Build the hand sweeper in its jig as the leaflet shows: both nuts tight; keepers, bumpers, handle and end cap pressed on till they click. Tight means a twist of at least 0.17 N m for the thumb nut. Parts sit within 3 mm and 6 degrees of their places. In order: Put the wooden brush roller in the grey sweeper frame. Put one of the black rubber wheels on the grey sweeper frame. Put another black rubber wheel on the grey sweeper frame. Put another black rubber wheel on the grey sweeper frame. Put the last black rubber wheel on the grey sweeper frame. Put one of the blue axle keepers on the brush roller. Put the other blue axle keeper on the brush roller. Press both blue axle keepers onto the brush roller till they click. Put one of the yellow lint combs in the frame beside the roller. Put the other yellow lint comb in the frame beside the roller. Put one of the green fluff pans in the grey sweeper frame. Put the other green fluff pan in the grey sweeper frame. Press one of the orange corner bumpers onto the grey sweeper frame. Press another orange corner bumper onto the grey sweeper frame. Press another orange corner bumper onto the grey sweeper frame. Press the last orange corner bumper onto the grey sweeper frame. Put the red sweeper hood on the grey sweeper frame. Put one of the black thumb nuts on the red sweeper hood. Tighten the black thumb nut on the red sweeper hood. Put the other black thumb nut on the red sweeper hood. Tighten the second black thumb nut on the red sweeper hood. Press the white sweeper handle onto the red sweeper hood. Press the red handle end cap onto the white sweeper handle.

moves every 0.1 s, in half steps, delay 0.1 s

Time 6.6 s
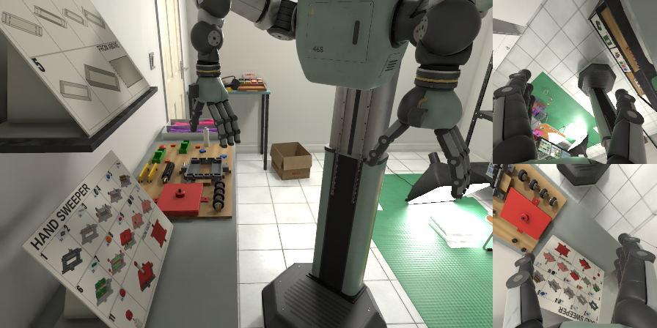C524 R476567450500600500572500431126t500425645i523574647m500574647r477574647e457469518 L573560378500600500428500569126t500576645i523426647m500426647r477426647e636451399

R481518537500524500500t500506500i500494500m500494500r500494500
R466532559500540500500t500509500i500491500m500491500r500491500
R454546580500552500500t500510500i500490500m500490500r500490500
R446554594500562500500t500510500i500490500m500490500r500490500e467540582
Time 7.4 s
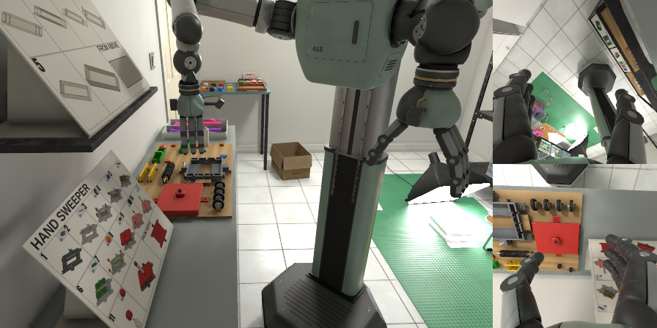C524 R458585480500600500508500400095t500441645i523553647m500553647r477553647e447482544 L573560378500600500428500569126t500576645i523426647m500426647r477426647e636451399

R449550595500564500500t500507499i500489500m500489500r500489500e499538587
R448552597501566502500t500508499i500489500m500489500r500489500e503538586
R447552596500566503500t500510500i500488500m500488500r500488500e510544588
R450554599500566500500t500510500i500489500m500489500r500489500e516550588
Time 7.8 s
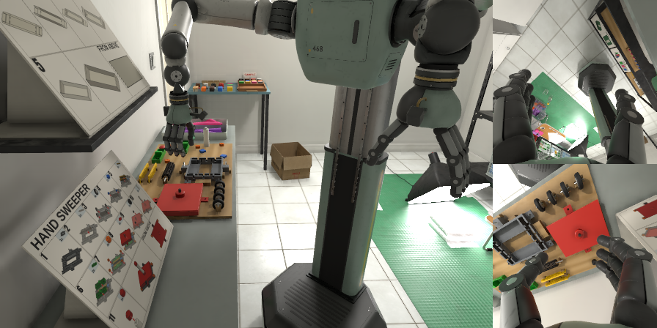C524 R446597500500600501460501408075t500448645i523541646m500541646r477541646e446490563 L573560378500600500428500569126t500576645i523426647m500426647r477426647e636450399

R451554600500566500500t500510500i500495500m500495500r500495500e520540577
R451554598501566502500t500510500i500495500m500495500r500495500e519532567
R451554598501566502500t500510500e525534562 Le493504498
R448554597500566500500t500506500i500500501m500500501r500500501
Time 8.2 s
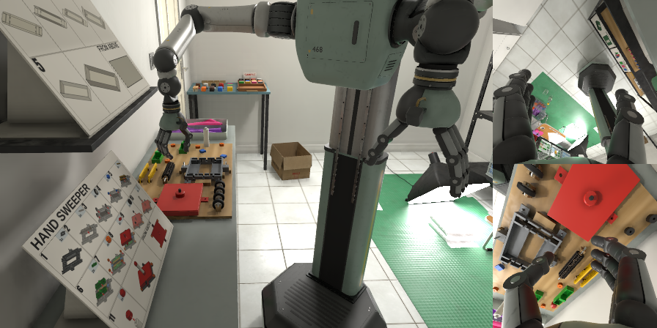C524 R434609522501600500421501439057t500459645i523533646m500533646r477533646e450499581 L573560378500600500428500569126t500576645i523426647m500426647r477426647e636451399

R446554594498564501500t500508499i500495499m500495499r500495499
R449552589500560503500t500501500i500499500m500499500r500499500
R456548578501554502500t500503500
R469546554501538502500t500508499i500497500m500497500r500497500
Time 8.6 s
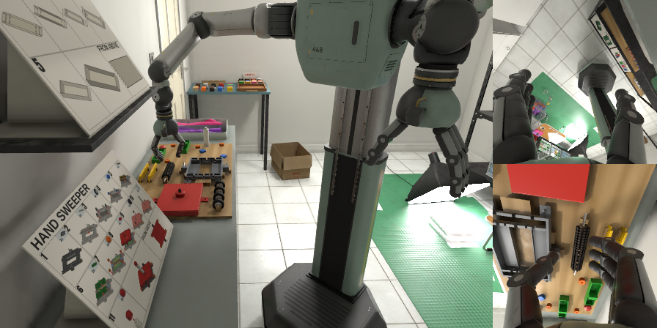C524 R423621541501600500402501482048t500465645i523530646m500530646r477530646e455504591 L573560378500600500428500569126t500576645i523426647m500426647r477426647e636451399

R485544528498520501500t500518496i500492498m500492498r500492498
R495538512498510501500t500501500i500501500m500501500r500501500
R503530503
R504518499
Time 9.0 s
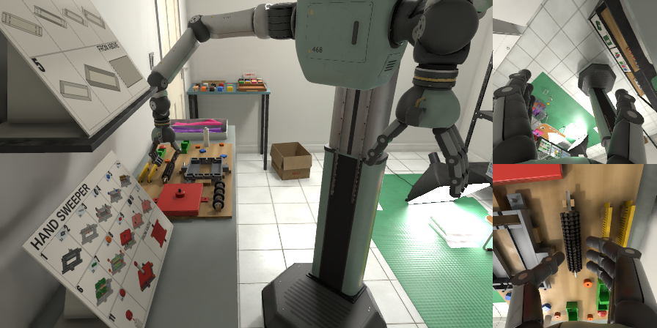C524 R419630547501600500400501497036t500474643i523527646m500527646r477527646e455508590 L573560378500600500428500569126t500576645i523426647m500426647r477426647e636451399

hold
hold
hold
hold
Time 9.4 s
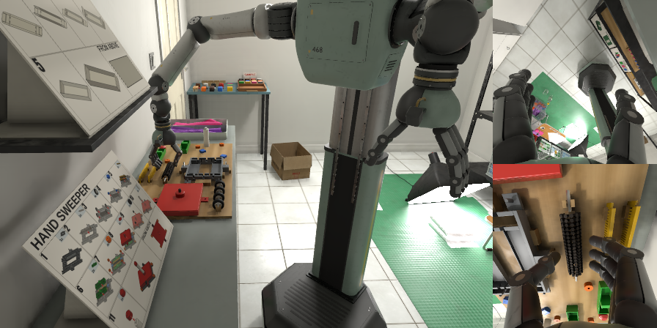C524 R419632547500600500400500496046t500468645i523531646m500531646r477531646e454508589 L573560378500600500428500569126t500576645i523426647m500426647r477426647e636451399

hold
R503498497
R502498496
hold
hold
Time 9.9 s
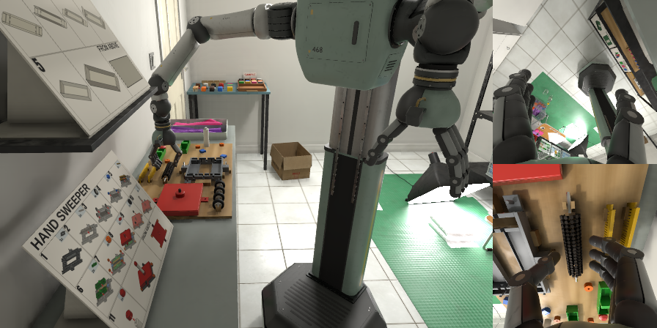C524 R419632546500600500400500496046t500467645i523531646m500531646r477531646e454509588 L573560378500600500428500569126t500576645i523426647m500426647r477426647e636451399

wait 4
R505514503t500503500i500497500m500497500r500497500
R508530504t500504500i500495500m500495500r500495500
R507532502t500504500
R504522502t500504500i500495500m500495500r500495500
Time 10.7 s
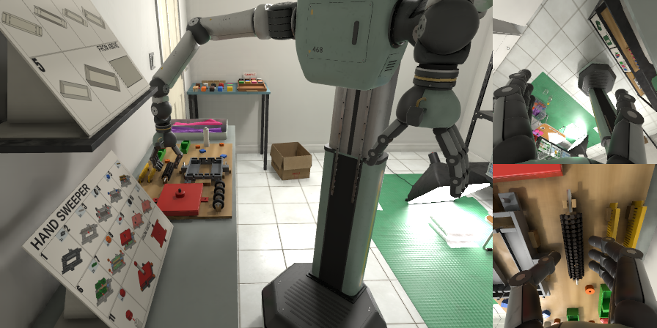C524 R420636547500600500400500496042t500469645i523529646m500529646r477529646e454510587 L573560378500600500428500569126t500576645i523426647m500426647r477426647e636451399

Rt500504500i500495500m500495500r500495500
Rt500504500i500495500
Rt500504500i500495500m500495500r500495500
R503498500t500504500i500495500m500495500r500495500
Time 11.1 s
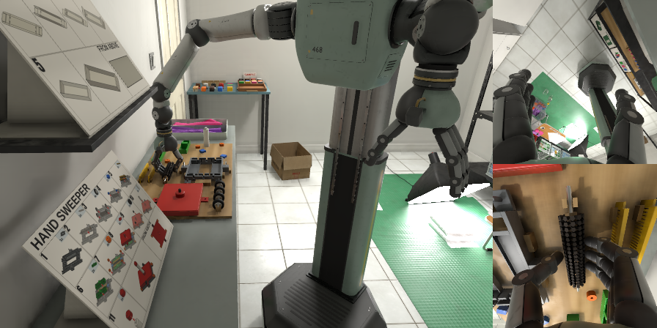C524 R420639547500600500400500496033t500473645i523523646m500523646r477523646e453511586 L573560378500600500428500569126t500576645i523426647m500426647r477426647e636451399

Rt500504500i500501500m500501500r500501500
Rt500503499i500498499m500499499r500499499
Rt500509497i500495498m500495498r500495498
Rt500515495i500490497m500490497r500490497
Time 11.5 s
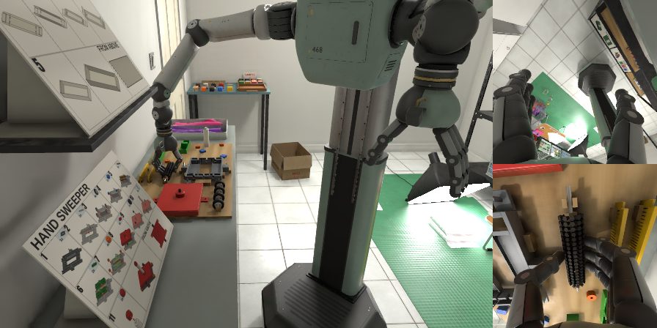C524 R420639547500600500400500496030t500475645i523523647m500523647r477523647e453511586 L573560378500600500428500569126t500576645i523426647m500426647r477426647e636451399

Rt500515494i500490497
Rt500515495m500490498r500490498
R504494499
R506486501
R506472501i500490497
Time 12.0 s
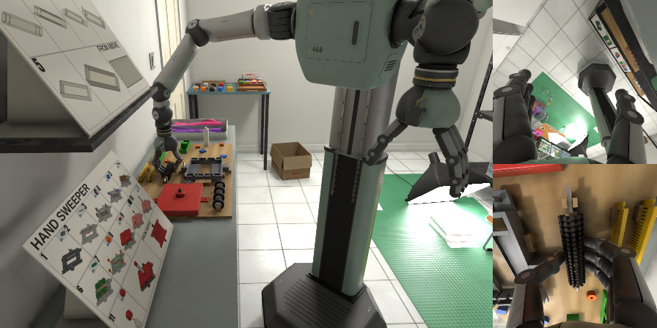C524 R420639547500600500400500496027t500477644i523521646m500521647r477521647e453511586 L573560378500600500428500569126t500576645i523426647m500426647r477426647e636451399

R506458501500498500500
R506452501500494500500
R507454502500484500500
R517468504500460500500
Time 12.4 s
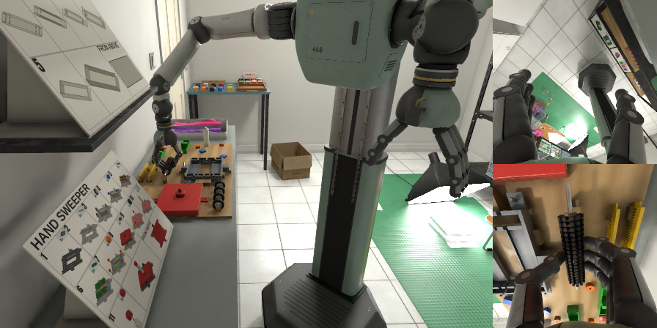C524 R421631547500600500400500494027t500477644i523521646m500521647r477521647e455508591 L573560378500600500428500569126t500576645i523426647m500426647r477426647e636451399

R528480505502436499500
R536488506501418502500
R540492508501404502500
R542494510500400500500
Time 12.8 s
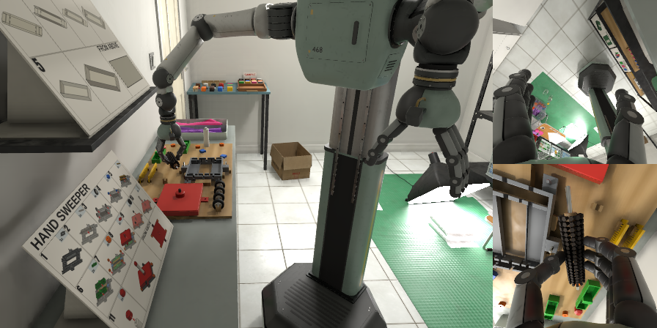C524 R425626548500600500412500453027t500477644i523521646m500521647r477521647e458506596 L573560378500600500428500569126t500576645i523426647m500426647r477426647e636451399

R543492508499400498500
R543492508500398500500
R542494507500398500500
R539494507502402499500
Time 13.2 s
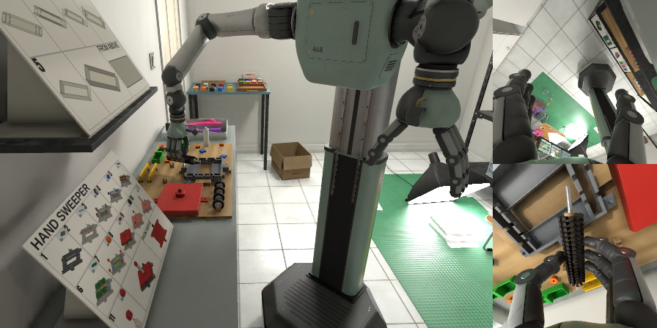C524 R434625550500600500469500405027t500477644i523521646m500521647r477521647e461506601 L573560378500600500428500569126t500576645i523426647m500426647r477426647e636451399

R541494505500400500500
R542492507500398500500
R542492507500400500500
R542492507500402500500
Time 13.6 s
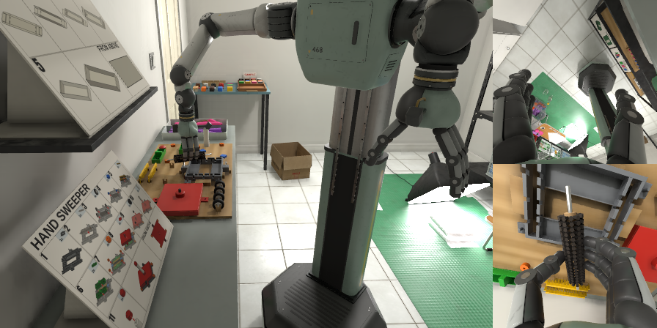C524 R443624551500600500542500409027t500477644i523521646m500521647r477521647e464505605 L573560378500600500428500569126t500576645i523426647m500426647r477426647e636451399

R545492507500400500500
R542492507500400500500
R538494505500408500500
R531504506500426500500
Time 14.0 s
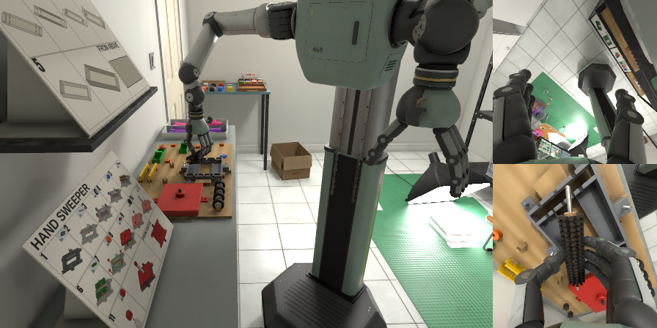C524 R451623553500600500592500461027t500477644i523521646m500521647r477521647e468504609 L573560378500600500428500569126t500576645i523426647m500426647r477426647e636451399

R522514505500450500500
R513526503500472500500i500492498m500491497r500491497
R506534501500488500500
R503536500500496500500
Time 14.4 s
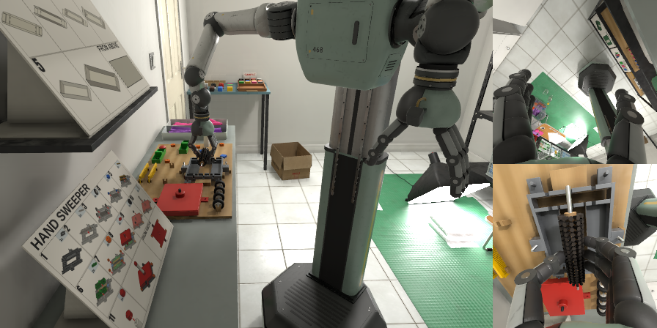C524 R456626554500600500600500501027t500477644i523521646m500521647r477521647e467505609 L573560378500600500428500569126t500576645i523426647m500426647r477426647e636451399

R503532500
R501518502
hold
hold
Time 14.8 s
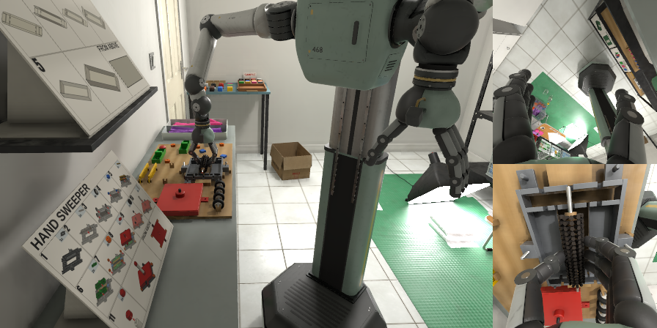C524 R456633554500600500600500503027t500477644i523521646m500521647r477521646e465507605 L573560378500600500428500569126t500576645i523426647m500426647r477426647e636451399

R503498500
hold
hold
R503498500500498500500
hold
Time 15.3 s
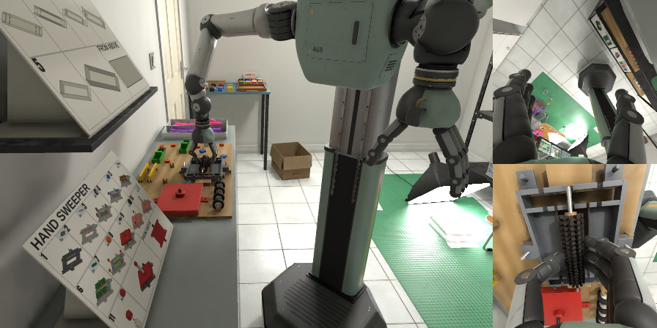C524 R456633554500600500600500503027t500477644i523521646m500521647r477521646e465507605 L573560378500600500428500569126t500576645i523426647m500426647r477426647e636451399

hold
R504500502503500500500
R507504502506498501500
R506506501
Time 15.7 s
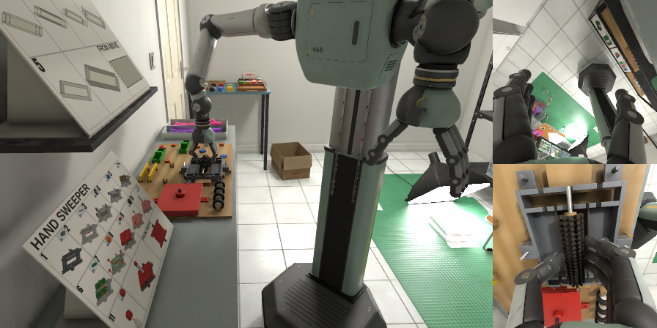C524 R457633554500600501600500504027t500477644i523521646m500521647r477521646e465507605 L573560378500600500428500569126t500576645i523426647m500426647r477426647e636451399

R504508502
R503508503
R501508502
R503508500
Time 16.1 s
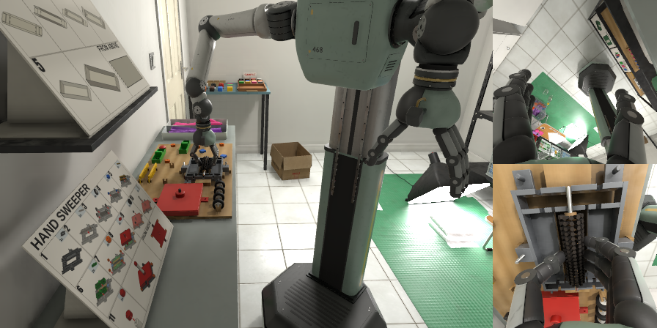C524 R457635554500600502600500505027t500477644i523521646m500521647r477521646e463508603 L573560378500600500428500569126t500576645i523426647m500426647r477426647e636451399

R503508500
R503506500
R503502500
hold
